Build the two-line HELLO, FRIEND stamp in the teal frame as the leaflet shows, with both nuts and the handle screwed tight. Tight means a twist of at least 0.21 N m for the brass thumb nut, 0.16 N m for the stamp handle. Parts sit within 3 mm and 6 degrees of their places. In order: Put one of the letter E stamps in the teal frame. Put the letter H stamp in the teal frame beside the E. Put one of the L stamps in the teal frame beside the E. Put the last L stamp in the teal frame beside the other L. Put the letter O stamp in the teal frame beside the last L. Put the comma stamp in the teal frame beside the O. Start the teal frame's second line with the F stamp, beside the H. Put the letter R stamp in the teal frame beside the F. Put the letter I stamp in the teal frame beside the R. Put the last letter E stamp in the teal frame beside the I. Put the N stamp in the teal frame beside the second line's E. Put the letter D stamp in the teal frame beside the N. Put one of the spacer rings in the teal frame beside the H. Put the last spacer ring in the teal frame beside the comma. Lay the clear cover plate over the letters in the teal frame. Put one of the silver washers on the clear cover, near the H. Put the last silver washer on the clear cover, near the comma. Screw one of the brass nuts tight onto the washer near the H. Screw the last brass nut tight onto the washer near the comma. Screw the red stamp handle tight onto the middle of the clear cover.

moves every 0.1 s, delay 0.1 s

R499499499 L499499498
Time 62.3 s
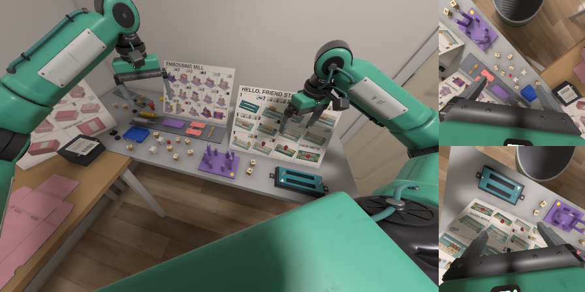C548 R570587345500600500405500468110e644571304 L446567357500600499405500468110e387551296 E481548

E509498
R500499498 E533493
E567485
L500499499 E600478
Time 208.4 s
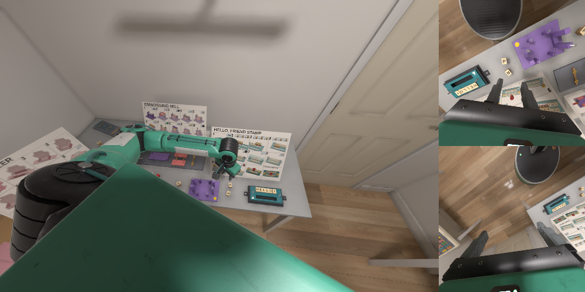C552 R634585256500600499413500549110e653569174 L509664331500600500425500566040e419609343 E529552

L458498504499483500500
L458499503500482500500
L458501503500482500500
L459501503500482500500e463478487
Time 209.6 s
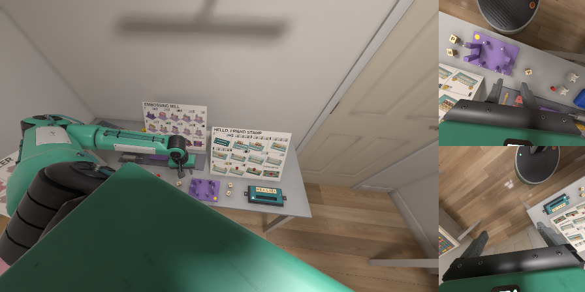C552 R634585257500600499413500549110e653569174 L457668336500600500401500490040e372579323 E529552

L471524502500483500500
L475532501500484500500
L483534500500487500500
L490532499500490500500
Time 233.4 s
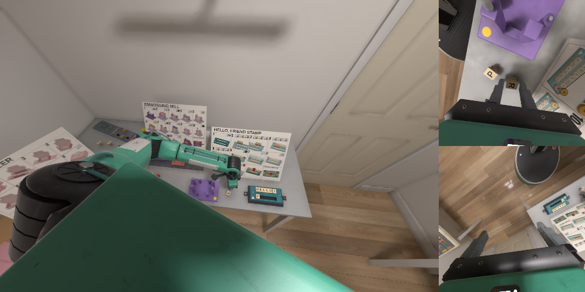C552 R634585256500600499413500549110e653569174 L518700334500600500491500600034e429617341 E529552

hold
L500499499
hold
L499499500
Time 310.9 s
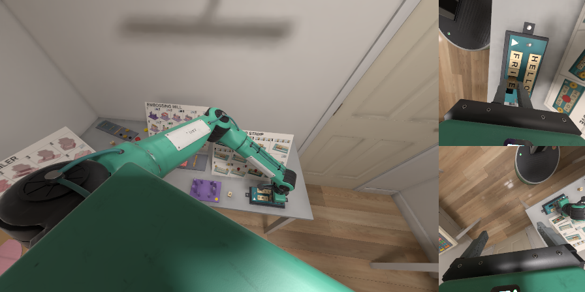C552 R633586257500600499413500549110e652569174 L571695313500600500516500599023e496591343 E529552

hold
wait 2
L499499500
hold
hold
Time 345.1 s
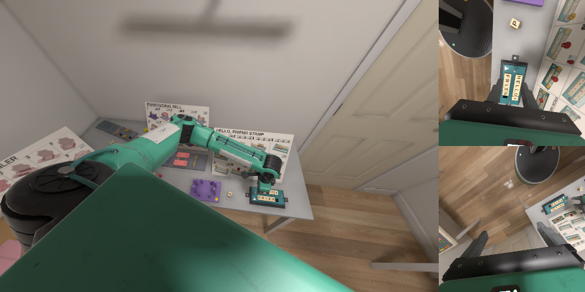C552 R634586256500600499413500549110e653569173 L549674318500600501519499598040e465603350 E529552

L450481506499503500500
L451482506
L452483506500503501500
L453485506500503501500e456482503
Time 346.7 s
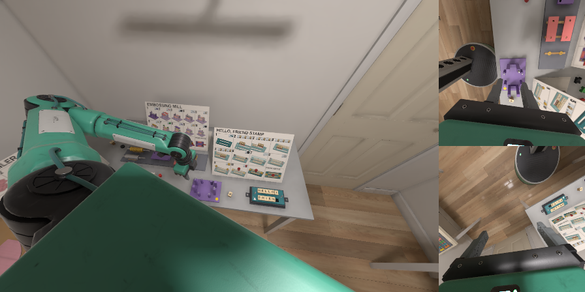C552 R634586257500600499413500549110e653569174 L465656329501600501534499594040e379571333 E529552

L449498503500502501500
L449499503500502500500
L447499503500502500500
L447499502500502500500
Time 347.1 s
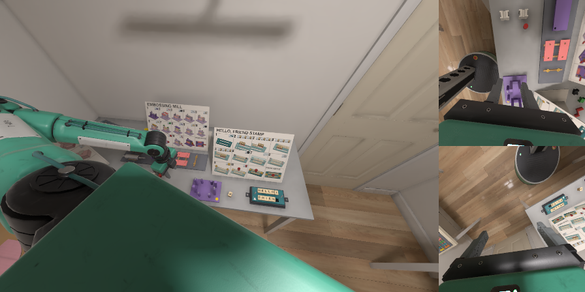C552 R634586257500600499413500549110e653569174 L443655331501600501538499593040e363559315 E529552

L449499502500502500500
L450499502500502500500e486478461
L451499503500502501500e489482464
L450501504500502501500e492483468
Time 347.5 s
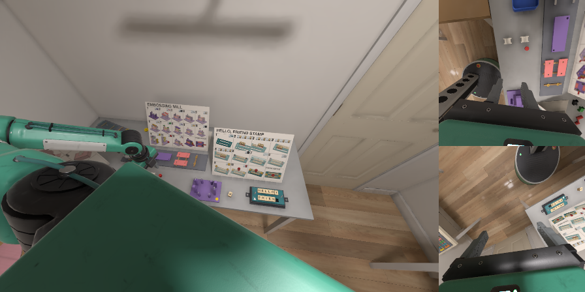C552 R634586257500600499413500549110e653570174 L422656332501600501541499591040e355548297 E529552

L449503503500502500500e495483471
L449501503500502500500e496483473
L449500501500502500500e497484477
L449500501500502500500e498486480
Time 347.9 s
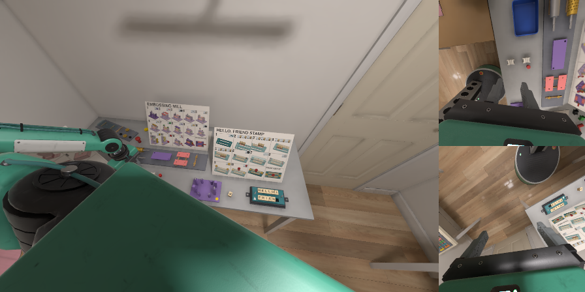C552 R634586257500600499413500549110e654570175 L400656334500600500543499590040e353540284 E529552

L449501501501502500500e499489483
L449501501500502501500e500492485
L449499503500502501500e500494488
L449499504500502500500e500497489
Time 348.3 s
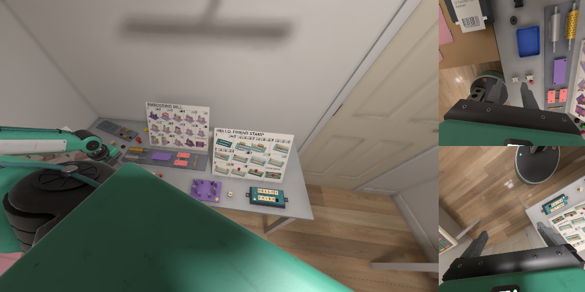C552 R634586257500600499413500549110e654569174 L379657335500600500546500589040e352536276 E529552

L448499504501502500500e499499491
L448500502500502500500e499503492
L451499502500502500500e498504494
L458499501500502501500e498506496
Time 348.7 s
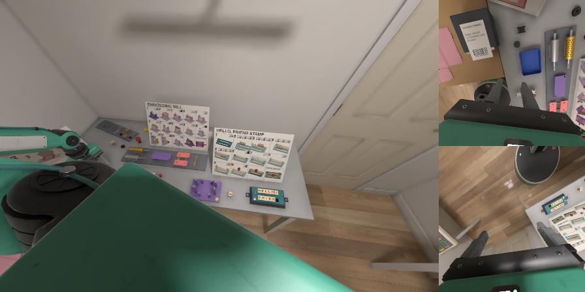C552 R634586257500600499413500549110e654569174 L357656337501600500549499587040e352535272 E529552

L465499501
L475500501
L483498501501501500500
L491498500
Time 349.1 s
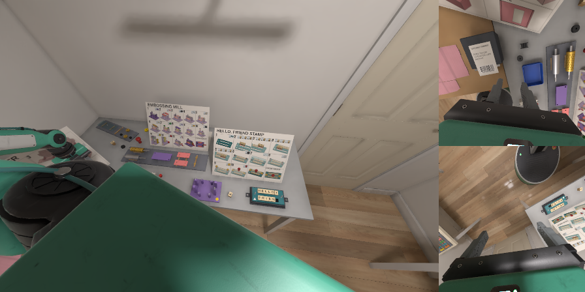C552 R634587257500600499413500549110e654570174 L344657338500600501550499587040e351538271 E529552

hold
hold
hold
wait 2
L501500498
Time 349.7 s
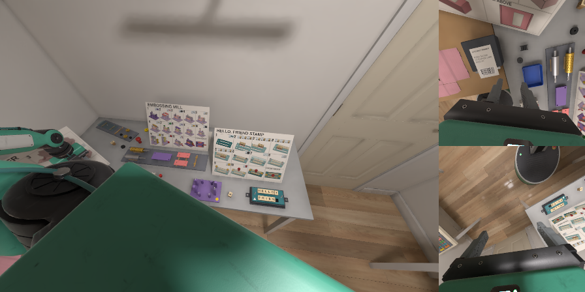C552 R634587257500600499413500549110e654570174 L342657338500600501551499586040e351539271 E529552

hold
L501499498
hold
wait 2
B502502500
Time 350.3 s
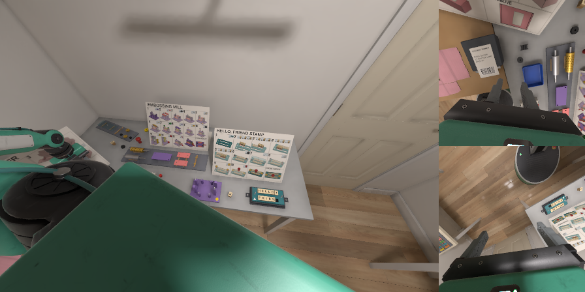C552 R634587257500600499413500549110e654570174 L342657338500600501551499586040e351539270 E529552

B506508499
B513517498
B520526497
L498503504499500500500 B526534497
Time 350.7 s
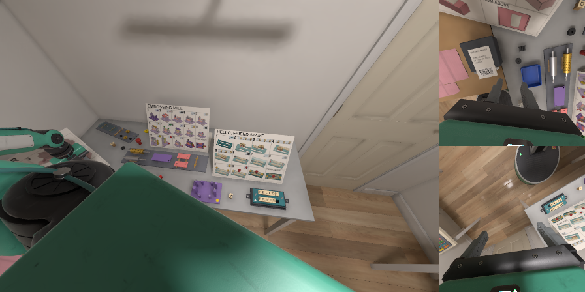C551 R634587257500600500413500549110e653570176 L342656339500600502551498586040e350539272 E529552

L498503504 B532540496
B536546495
B539550495
B541553494
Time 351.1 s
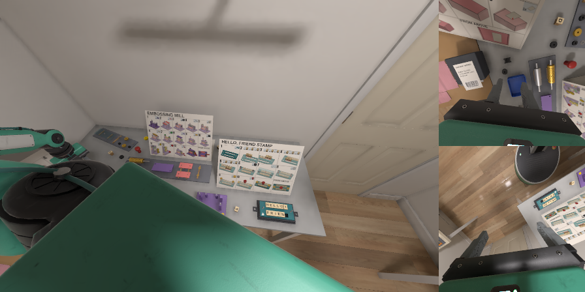C552 R634587257500600499413500549110e654570174 L342657338500600501551499586040e351539271 E529552

B542553494
B542553494
B540551495
B537547495
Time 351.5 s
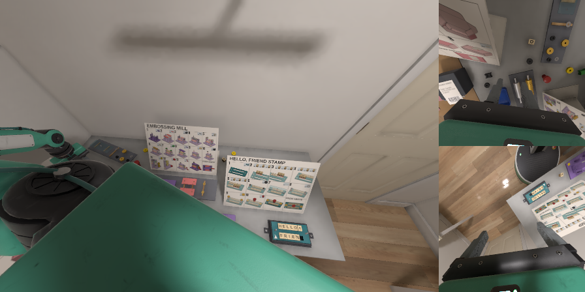C552 R634587257500600499413500549110e654570174 L343657338500600501551499586040e351539271 E529552

B532542496
B527535497
B521527497
B515519498
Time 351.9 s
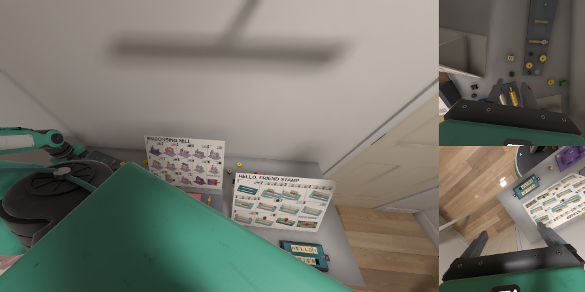C552 R634587256500600499413501549110e654569172 L343658337500600500551499586040e352538269 E529552

B508510499
hold
hold
hold
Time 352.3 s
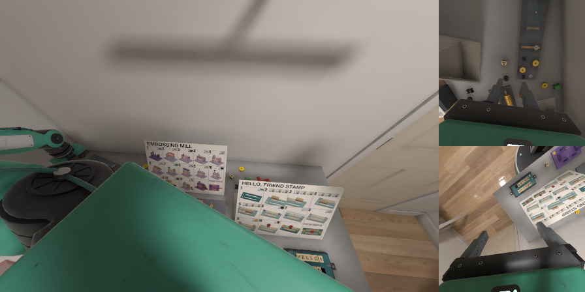C552 R635587256500600499413501549110e654569172 L343657337500600500551499586040e352538269 E529552

hold
hold
L498506499
R500499498 L497512495
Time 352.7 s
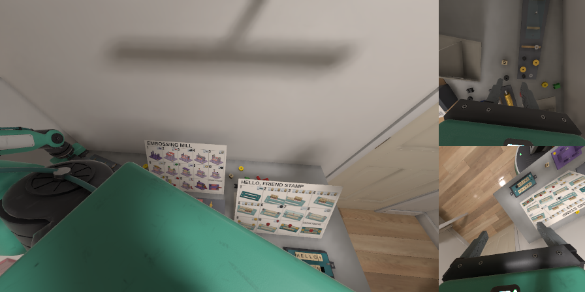C552 R634587257500600499413500549110e654570174 L342657338500600501551499586040e351539271 E529552

L495519493
L493525491
L492532490500499500500
L493536490
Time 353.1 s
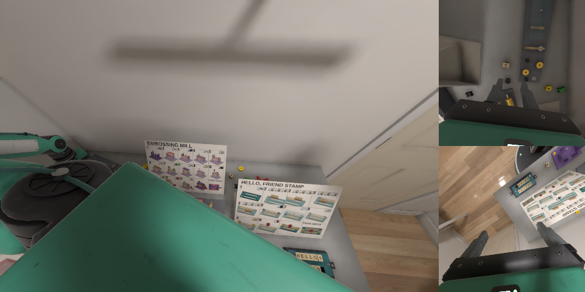C552 R634587257500600499413500549110e654570174 L340665336500600501551499586040e351542274 E529552

L494536491
L495535492
L497532494
L498527496
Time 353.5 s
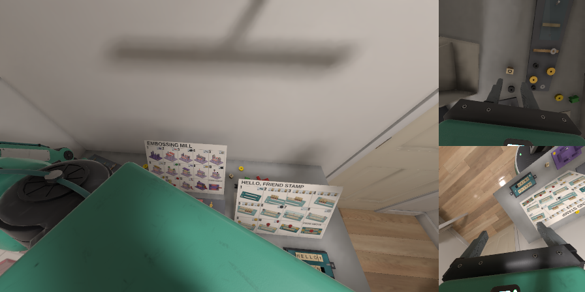C552 R634587257500600499413500549110e654570174 L338681332501600500550499587040e351549282 E529552

L499519498
L499513499
L500511499e503506513
L500510499e505503519
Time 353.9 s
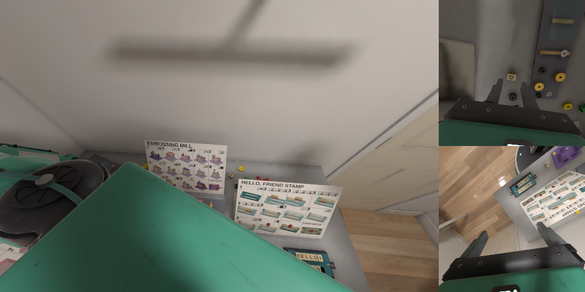C552 R634587257500600499413500549110e654570174 L337690332501600500550499587040e352555288 E529552

L500509499e507500523
L500507498e507499523
L500505498e506500517
L500503498e504501510
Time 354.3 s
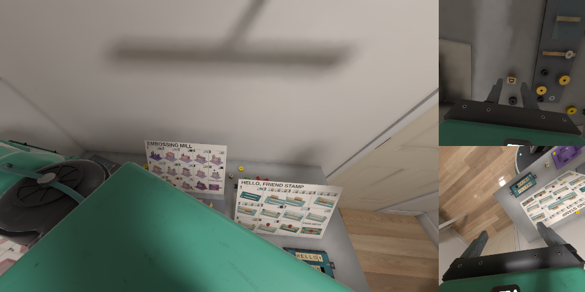C552 R634587257500600499413500549110e654569173 L337695332500600501550499587040e355556296 E529552

hold
hold
hold
hold
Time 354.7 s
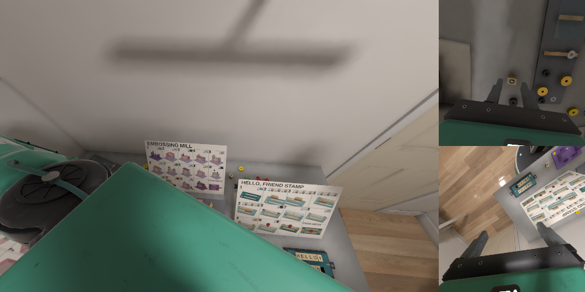C552 R634587257500600499413500549110e654569173 L337696332500600500550499587040e356556299 E529552

L500500499
hold
hold
hold
L501500499500500500496
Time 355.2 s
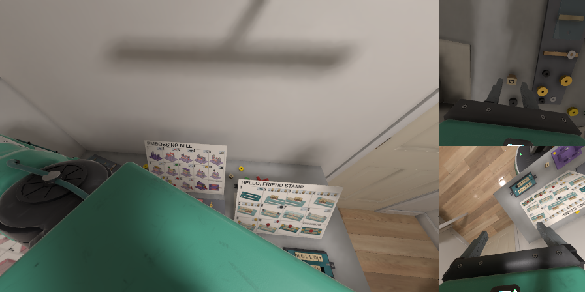C552 R634587257500600499413500549110e654569173 L337696332500600500550499587040e356556299 E529552

L502503499
L502506499
L501508498
L501508499
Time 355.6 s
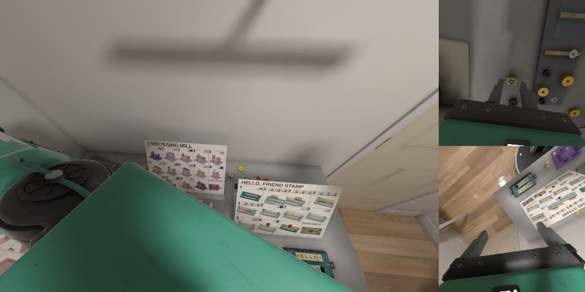C552 R634587257500600499413500549110e654569174 L338698332500600500550499587036e357557303 E529552

L501508498
L501506499
L500504499
hold
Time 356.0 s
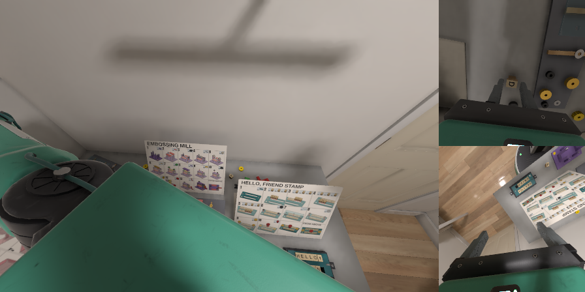C552 R634587257500600499413500549110e653569173 L338701331500600500550500587036e360559309 E529552

L500500499
hold
hold
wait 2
L500499498501500500464
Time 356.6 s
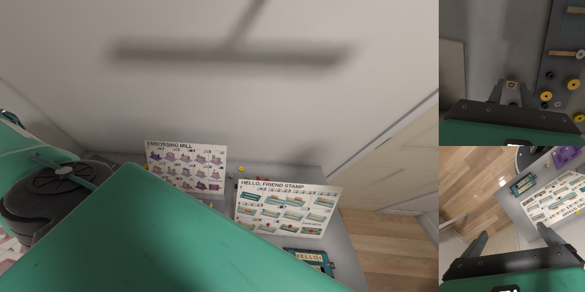C552 R634587257500600499413500549110e653569173 L338702331500600500550500587036e361560310 E529552

hold
hold
hold
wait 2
L499492499
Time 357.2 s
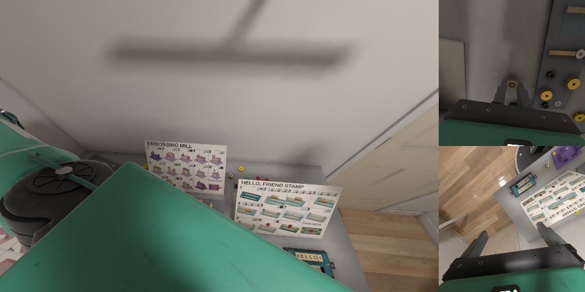C552 R634587257500600499413500549110e653569173 L338702331500600501550499587023e361560309 E529552

L499484499
L500475498500499499500
L502468498
L502462500500500500500
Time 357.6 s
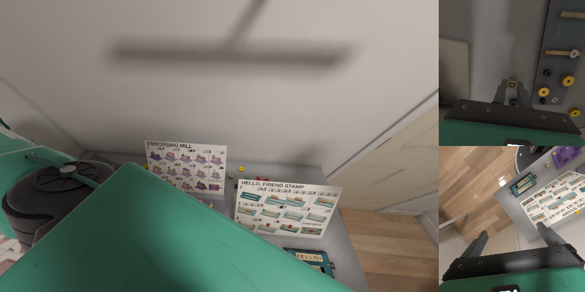C552 R634587257500600499413500549110e654569173 L338695331501600501549499587023e357552301 E529552

L502460503
L503459505
L505459506e500471484
L505460506
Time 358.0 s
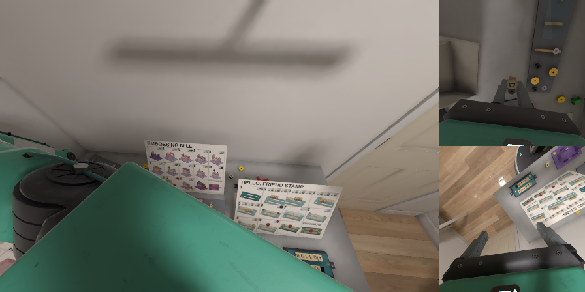C552 R634587257500600499413500549110e654570174 L338680333500600501549499587023e355542294 E529552

L505462506
L506466505
L506472503
L504478502
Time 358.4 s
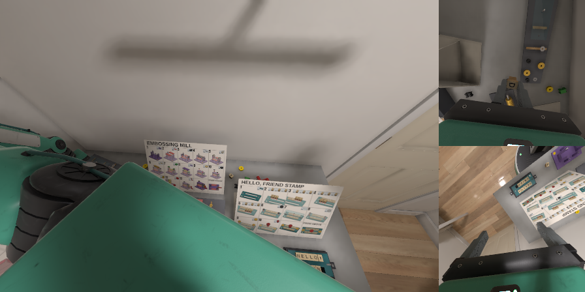C552 R634586257500600499413500549110e654570174 L341663335500600501549499587023e356530287 E529552

L502484501
L501491501
hold
L500499499
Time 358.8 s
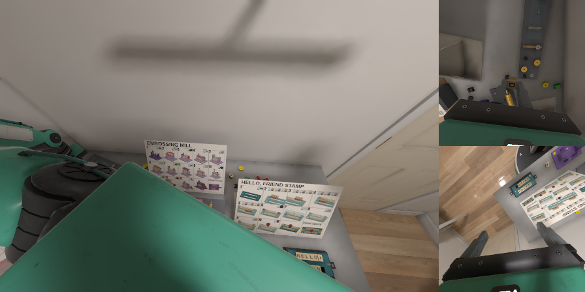C552 R634586257500600499413500549110e654570174 L342656337501600501549499587023e356526284 E529552

hold
hold
B497496500
B491488501
B484478502
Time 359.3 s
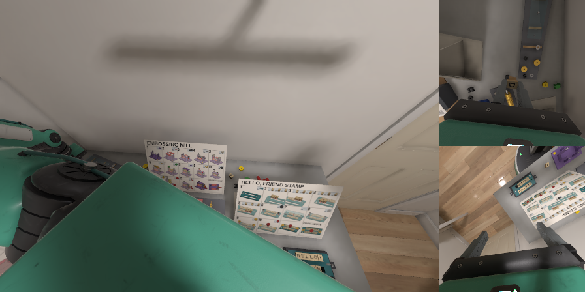C552 R634586257500600499413501549110e654570173 L342656336501600501549499587023e357526284 E529552

B477470503
B472463503
B467457504
B464452505
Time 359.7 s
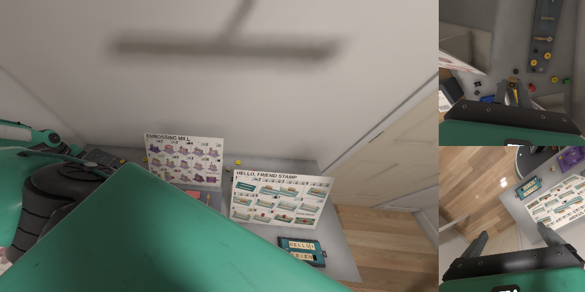C552 R635586256500600499413501549110e654569172 L342656336501600501549499587023e357525283 E529552

B461448505
B460446505
B459445505
B459446505
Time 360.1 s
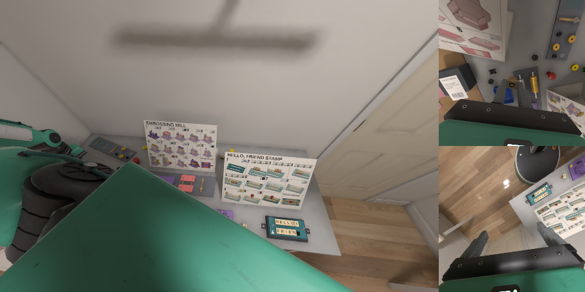C552 R634586257500600499413501549110e654569173 L342656336501600501549499587023e357526284 E529552

B461448505
B464452504
B468458504
B473465503
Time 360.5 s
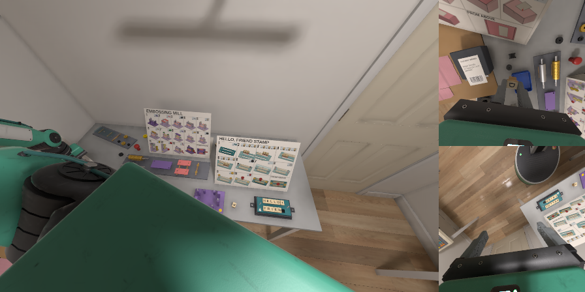C552 R634586257500600500413500549110e653570175 L342656337501600501549499587023e356526285 E529552

B479472503
B486480502
B492489501
hold
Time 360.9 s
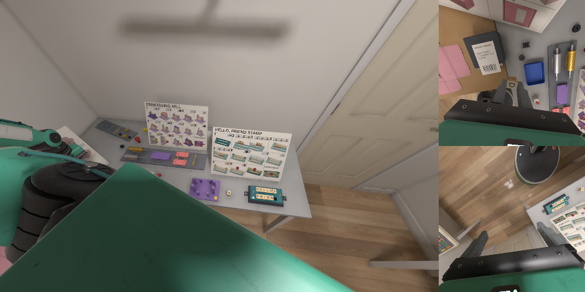C551 R634586257500600500413500549110e653570176 L342656337501600501549499587023e356526286 E529552

hold
hold
hold
hold
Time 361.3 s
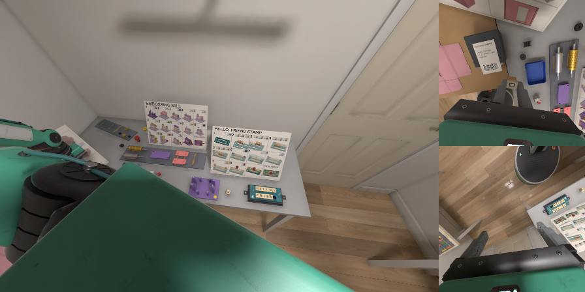C552 R634586257500600499413500549110e654570174 L342656336501600501549499587023e357526284 E529552

hold
hold
hold
hold
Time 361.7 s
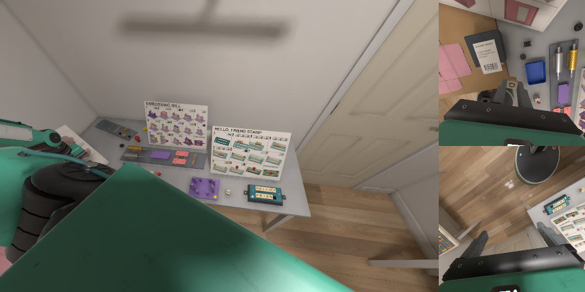C552 R634586257500600499413500549110e654570174 L342656337501600501549499587023e356526284 E529552

L508499499
L518498498500499500500
L530497498
L538497498500499500500
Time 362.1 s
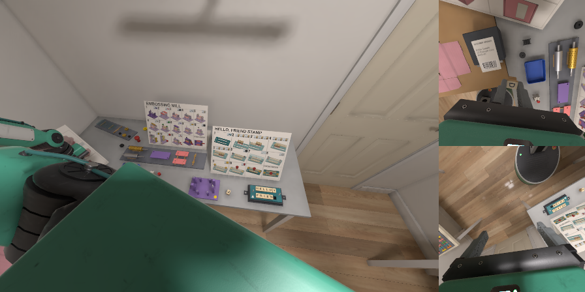C552 R634586257500600499413501549110e654570174 L346656336501600501549499587023e357524285 E529552

L545498497500498500500
L549499496
L552498497500498499500
L553497498500498499500
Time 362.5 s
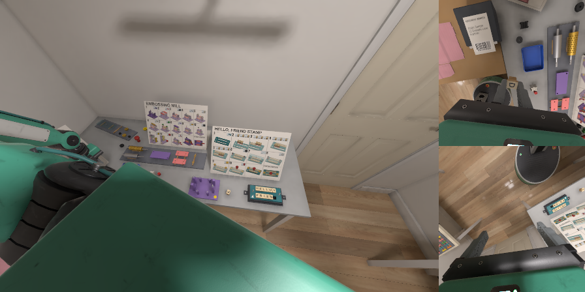C552 R634586257500600499413500549110e654570174 L363655336500600501547499588023e360520290 E529552

L553498498500498500500
L553499498500498500500
L552500498500498499500
L551501498500498499500
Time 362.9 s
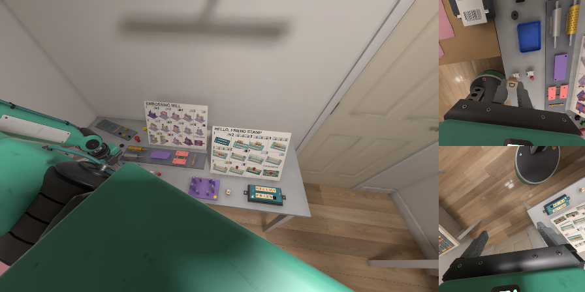C552 R634586257500600499413500549110e653570174 L386655335500600501545499589023e362519296 E529552

L551501498500498500500
L550501499500497500500
L550500498
L550500497500498499500
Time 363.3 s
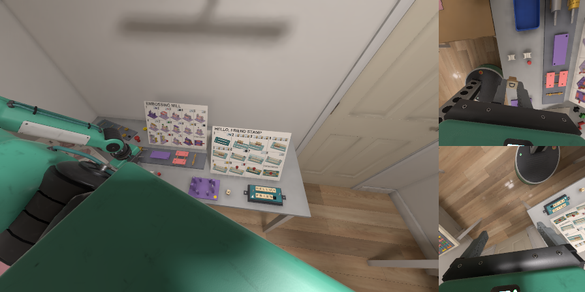C552 R634586257500600499413500549110e653569174 L408655335500600501542499591023e361527301 E529552

L550500497501498500500
L549500497501498500500
L551500497500498500500
L552500497500498500500
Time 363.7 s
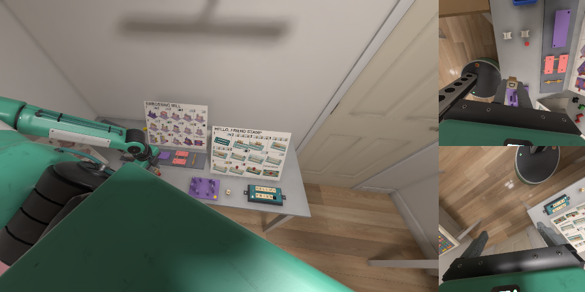C552 R634586257500600499413500549110e653569174 L429656334500600501539499592023e361542308 E529552

L552500497500498500500
L552501496500498499500
L552502495500497499500
L552503493500497500500e532559527
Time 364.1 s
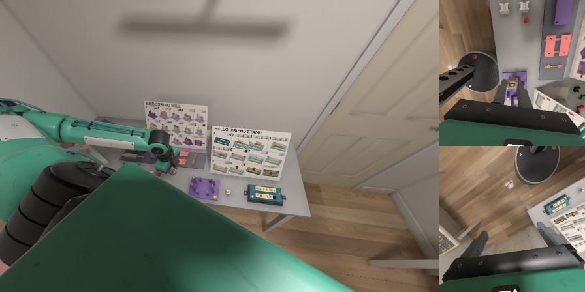C552 R634586257500600499413500549110e653569174 L451656332501600501536499593023e366566318 E529552

L552504494500497500500
L552505497501498500500
L552506497500498500500
L551506497500497500500
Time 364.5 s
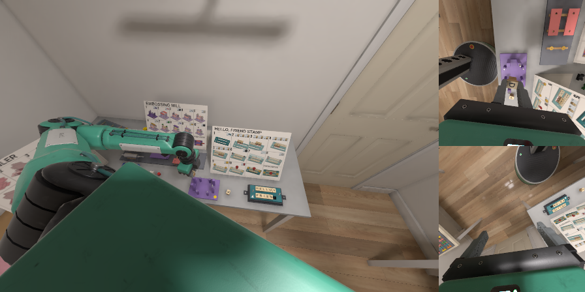C552 R634586257500600499413500549110e653569174 L473658330501600501532499595023e381590328 E529552

L550505496500497500500
L550504496501497499500
L549504494501497499500
L548505492500497500500
